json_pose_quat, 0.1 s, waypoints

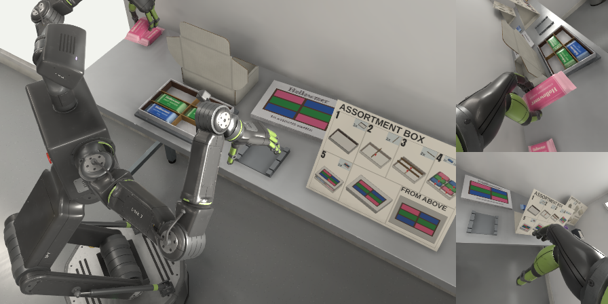R 408 -368 299, 0 0 -100, 100 0 0, 96, tips 15 -12 123, 21 106 124, 4 106 125, -13 107 122, -28 104 102. L 385 411 211, 2 8 -100, -59 81 5, 43, tips 15 -17 124, 23 -75 126, 6 -75 125, -10 -42 56, -22 -42 51. Base. Camera 4 -1132 1329, 26 59 -76, 90 -44 -3
{"right": {"position": [0.408, -0.368, 0.299], "rotation": [0.001, -0.707, -0.707, 0.001], "gripper": 0.096, "thumb": [0.015, -0.012, 0.123], "index": [0.021, 0.106, 0.124], "middle": [0.004, 0.106, 0.125], "ring": [-0.013, 0.107, 0.122], "little": [-0.028, 0.104, 0.102]}, "left": {"position": [0.385, 0.411, 0.211], "rotation": [0.023, -0.310, 0.950, 0.036], "gripper": 0.043, "thumb": [0.015, -0.017, 0.124], "index": [0.023, -0.075, 0.126], "middle": [0.006, -0.075, 0.125], "ring": [-0.010, -0.042, 0.056], "little": [-0.022, -0.042, 0.051]}, "base": [0.000, 0.000, 0.000]}

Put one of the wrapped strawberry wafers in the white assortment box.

{"right": {"position": [0.408, -0.369, 0.299], "rotation": [0.001, -0.707, -0.707, 0.000]}, "left": {"position": [0.351, 0.294, 0.212], "rotation": [0.056, -0.505, 0.857, 0.085], "gripper": 0.028, "thumb": [0.018, -0.049, 0.116], "index": [0.022, -0.059, 0.122], "middle": [0.005, -0.060, 0.121], "ring": [-0.011, -0.042, 0.056], "little": [-0.021, -0.041, 0.051]}, "base": [0.000, 0.001, 0.000]}
